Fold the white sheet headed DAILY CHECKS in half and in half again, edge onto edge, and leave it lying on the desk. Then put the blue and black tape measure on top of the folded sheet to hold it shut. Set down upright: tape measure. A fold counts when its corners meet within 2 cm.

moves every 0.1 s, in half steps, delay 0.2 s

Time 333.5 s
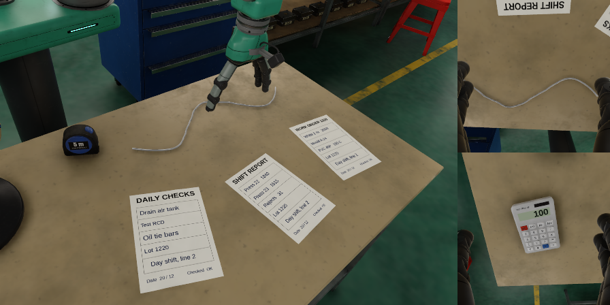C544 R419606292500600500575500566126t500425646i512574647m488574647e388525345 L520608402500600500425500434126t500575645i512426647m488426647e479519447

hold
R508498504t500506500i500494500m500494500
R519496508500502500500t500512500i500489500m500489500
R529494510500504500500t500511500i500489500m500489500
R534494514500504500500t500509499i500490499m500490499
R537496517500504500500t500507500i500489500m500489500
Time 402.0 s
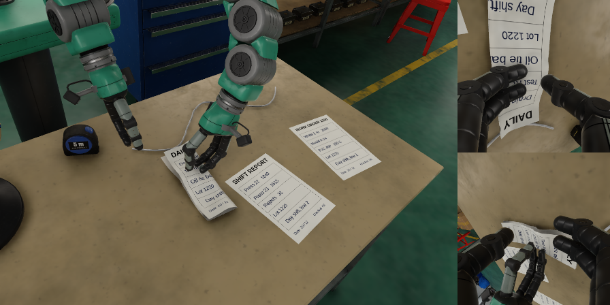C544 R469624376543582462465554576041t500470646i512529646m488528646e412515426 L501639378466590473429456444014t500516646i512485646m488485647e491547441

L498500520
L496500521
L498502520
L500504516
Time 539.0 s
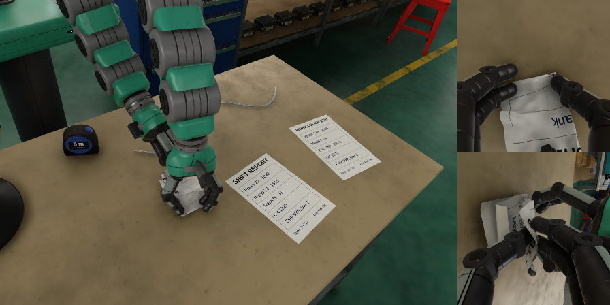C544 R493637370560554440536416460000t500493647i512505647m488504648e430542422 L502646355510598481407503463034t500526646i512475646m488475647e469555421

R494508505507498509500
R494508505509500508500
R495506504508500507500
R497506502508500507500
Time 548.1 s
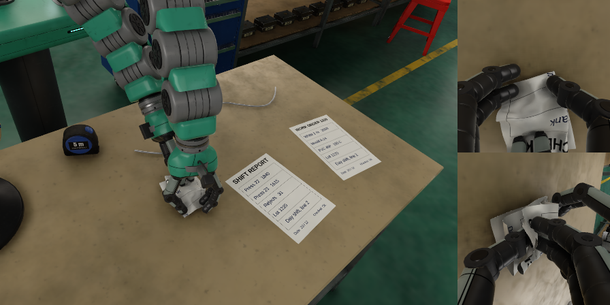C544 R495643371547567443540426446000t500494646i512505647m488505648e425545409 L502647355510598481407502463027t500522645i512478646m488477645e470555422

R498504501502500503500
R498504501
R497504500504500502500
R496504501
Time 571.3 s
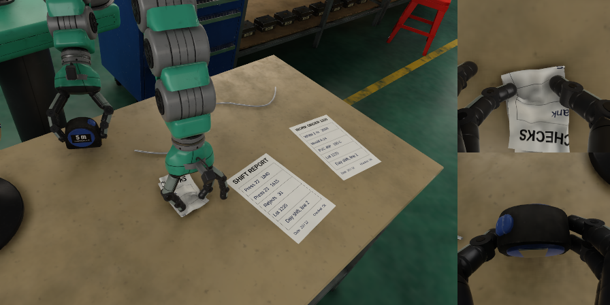C544 R438638391519569430404500473065t500458645i512540647m488541647e414527435 L501647358513598485413504451054t500525645i512434647m488474646e467553421

R539488494500490500500
R546488494500488500500e512494511
R551490493500488500500e513496510
R549494491500488500500e514500504
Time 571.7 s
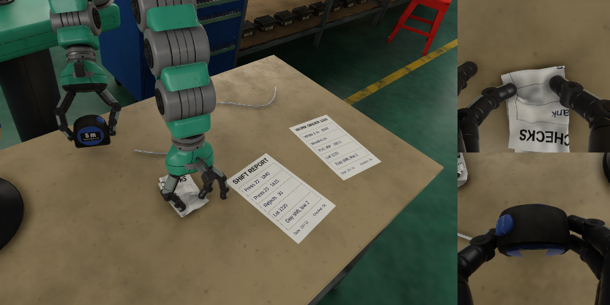C544 R444635390524569431406500467065t500458645i512540647m488541647e414525436 L501647358513598485413504451054t500525645i512434647m488474646e467553421

R549498491502486499500e514502502
R549496491500486497500
R547496488499486498500
R547496491500486500500
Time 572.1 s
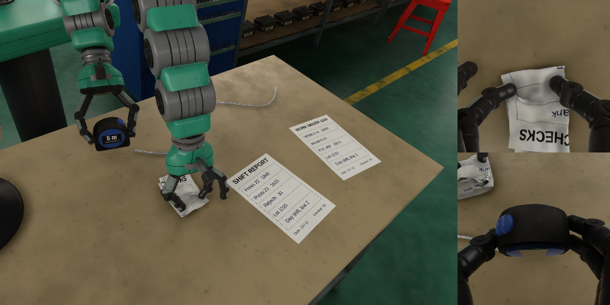C544 R455634388529569434409499459065t500458645i512540647m488541647e417525438 L501647358513598485413504451054t500525645i512434647m488474646e467553421

R544498491502486499500
R541498490502486499500
R539498492500488500500
R538500493499488498500
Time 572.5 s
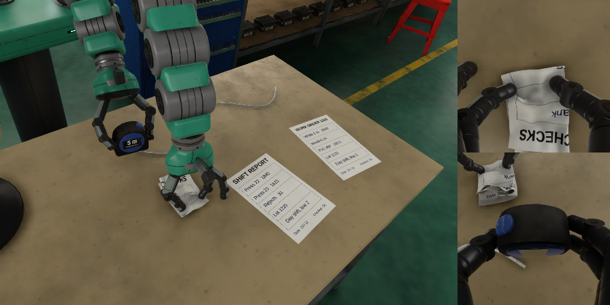C544 R466634386536569437413500450065t500458645i512540646m488541647e420526437 L501647358513598485413504451054t500525645i512434647m488474646e467553421

R537500491499488498500e506506475
R531500491500490500500e502504460
R529500492500490500500e500504462
R526500494502492499500e501506469
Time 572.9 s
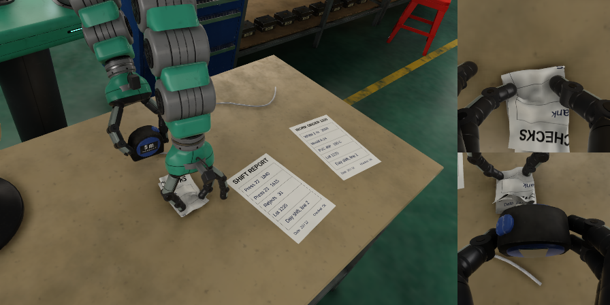C544 R473634385541569440417500444065t500458645i512540646m488541647e423527434 L501647358513598485413504451054t500525645i512434647m488474646e467553421

R523500494502492499500e500506474
R518500493e498506476
R512498496499496498500
hold
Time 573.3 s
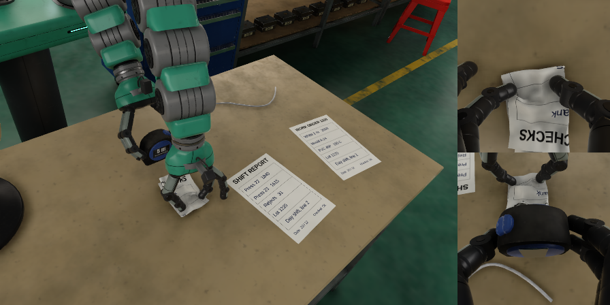C544 R480634383544569443421500438065t500458645i512540646m488541647e423528427 L501647358513598485413504451054t500525645i512434647m488474646e467553421

hold
hold
hold
Re493502485
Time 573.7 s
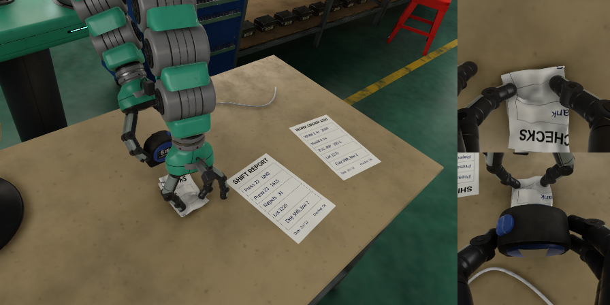C544 R481634382546569443422500437065t500458645i512540646m488541647e423529425 L501647358513598485413504451054t500525645i512434647m488474646e467553421

Re490504475
Re490504475
Re490506477
hold
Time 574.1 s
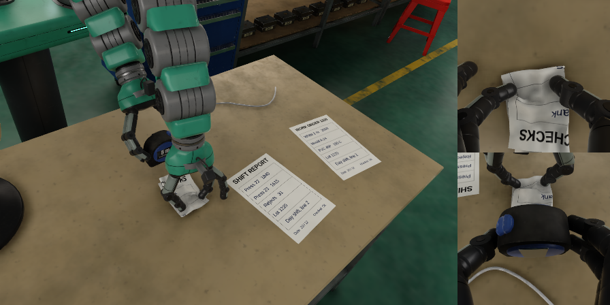C544 R481634382546569444422500437065t500458645i512540646m488541647e422529423 L501647358513598485413504451054t500525645i512434647m488474646e467553421

R503500498499500498500
R503502495
R503502495498500497500
R505500493495500497500
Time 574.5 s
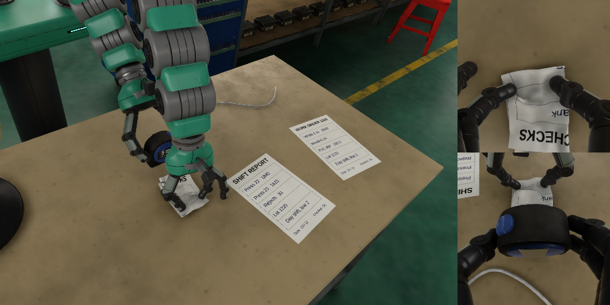C544 R482634382546568443422500437065t500458645i512540646m488541647e421530420 L501647358513598485413504451054t500525645i512434647m488474646e467553421

R508500494495500497500
R508498494495500497500
R507498492495500497500
R508500491495500497500
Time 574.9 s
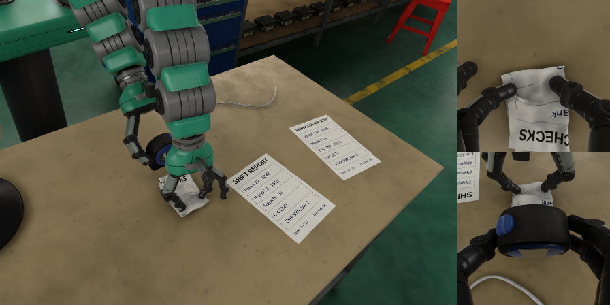C544 R483635380548565441422500437065t500458645i512540646m488541647e421532419 L501647358513598485413504451054t500525645i512434647m488474646e467553421

R508500491496500495500
R508500494496500495500
R508502494495500497500
R508502494496500498500
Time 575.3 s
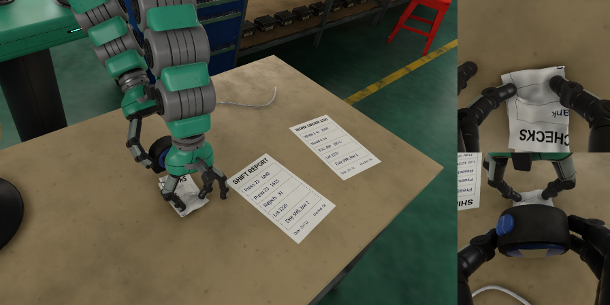C544 R485635379549562439422500437065t500458645i512540646m488541647e422534418 L501647358513598485413504451054t500525645i512434647m488474646e467553421

R507500492
R507500492499500498500
R508500494
R508500494499500498500
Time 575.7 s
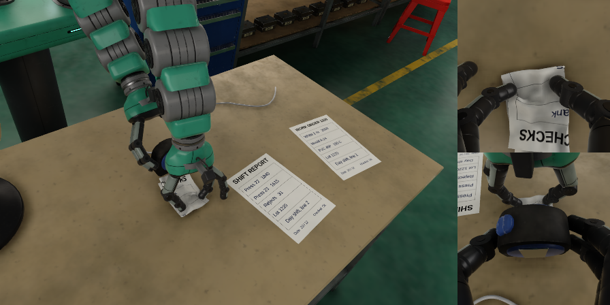C544 R486635377550560438422500437065t500458645i512540646m488541647e423536418 L501647358513598485413504451054t500525645i512434647m488474646e467553421

R507500492
R505502491
R507502492
R507502492
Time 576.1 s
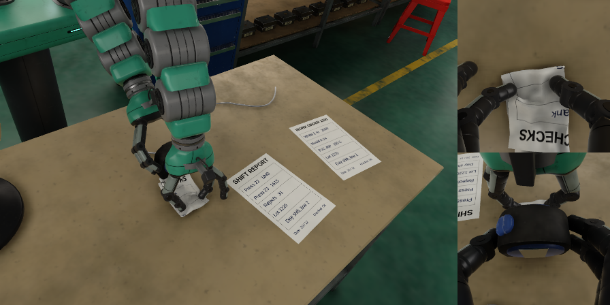C544 R488635375551559437422500437065t500458645i512540646m488541647e424537418 L501647358513598485413504451054t500525645i512434647m488474646e467553421

R507502492
R507500492
R507500492
R505504493
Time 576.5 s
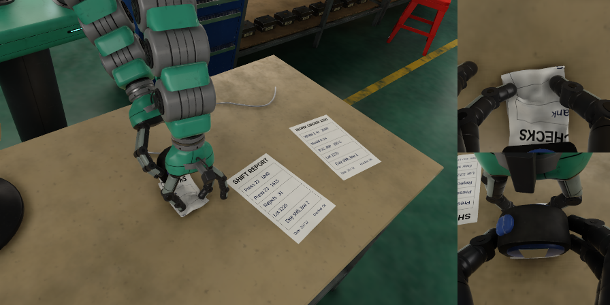C544 R490636373551559437422500437065t500458645i512540646m488541647e425538417 L501647358513598485413504451054t500525645i512434647m488474646e467553421

R503508495501500502500
R505508496
R505506496502500503500
R503506498505500503500
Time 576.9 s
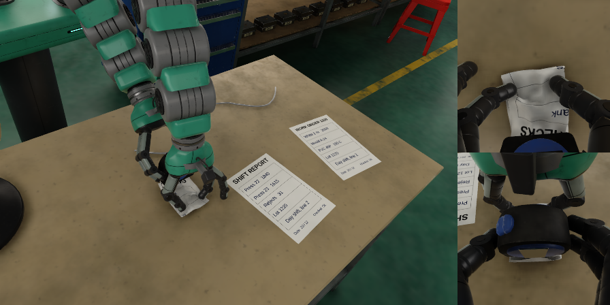C544 R491637372550560438422500437065t500458645i512540646m488541647e426539416 L501647358513598485413504451054t500525645i512434647m488474646e467553421

R500506497505500503500
R500508500507500505500
R500508503507500505500
R500506503505500503500
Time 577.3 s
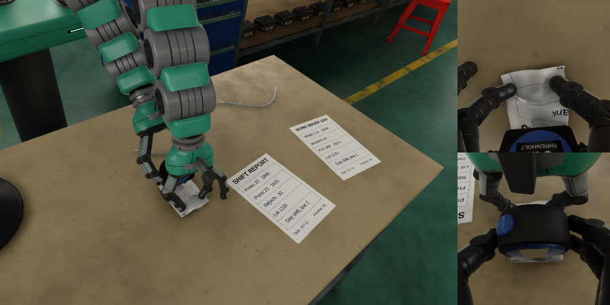C544 R491639371549563439422500437065t500458645i512540646m488541647e427539415 L501647358513598485413504451054t500525645i512434647m488474646e467553421

R498504501505500503500
R500506500505500503500e496502488
R500506500e494504487
R498506501502500503500e499502493
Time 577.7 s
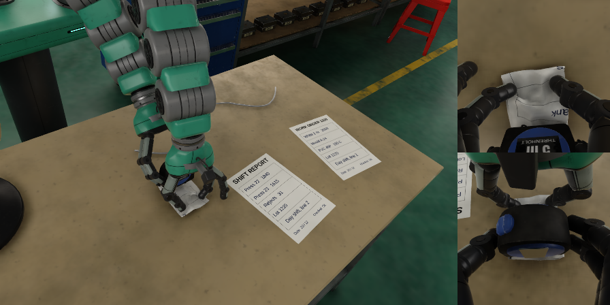C544 R491640372547567442422500437065t500458645i512540646m488541647e428538415 L501647358513598485413504451054t500525645i512434647m488474646e467553421

hold
R500502500
hold
hold
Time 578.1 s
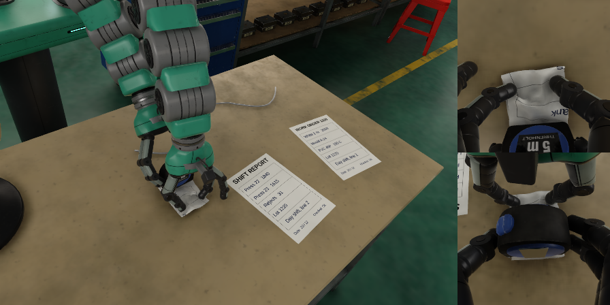C544 R491641372545569443422500437065t500458645i512540646m488541647e427539413 L501647358513598485413504451054t500525645i512434647m488474646e467553421

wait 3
R499502498
R499504498
R500504500
R500504500
R500504500
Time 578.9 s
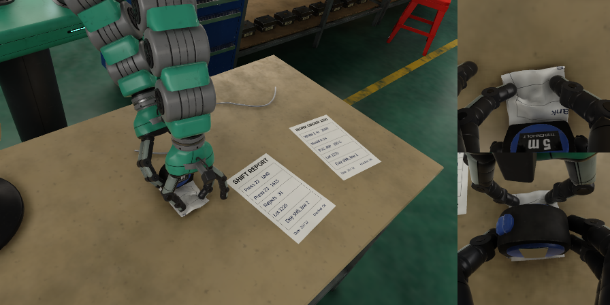C544 R491642372545569443422500437065t500458645i512540646m488541647e427539413 L501647358513598485413504451054t500525645i512434647m488474646e467553421

R500504500
R500506500
R500506500
R499506498
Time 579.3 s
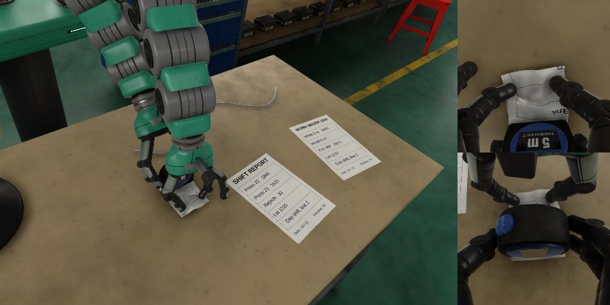C544 R491642372545569443422500437065t500458645i512540646m488541647e427540413 L501647358513598485413504451054t500525645i512434647m488474646e467553421

R499506498
R500506500
R500506500
hold
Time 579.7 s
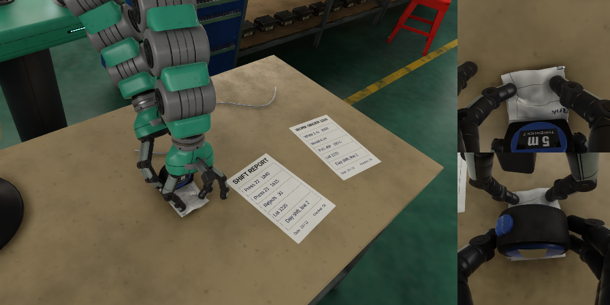C544 R491643372545568443422500437065t500458645i512539646m488541646e428540413 L501647358513598485413504451054t500525645i512434647m488474646e467553421

R500498500
hold
hold
hold
